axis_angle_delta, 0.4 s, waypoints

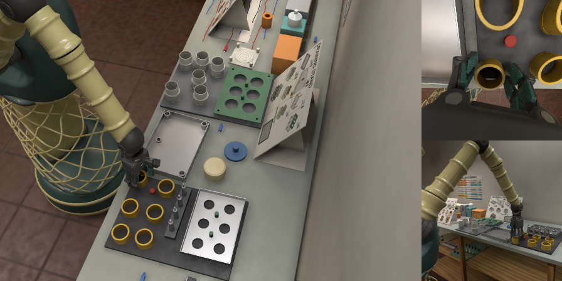R 705 -199 45, 1 0 -100, 4 -100 0, 65. Camera 1346 -692 1354, -33 48 -82, 83 56 -1

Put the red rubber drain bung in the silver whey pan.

position: 0.6 -0.4 4.7; rotation: 0.03 0.02 -1.00 13.6; gripper: 3.2
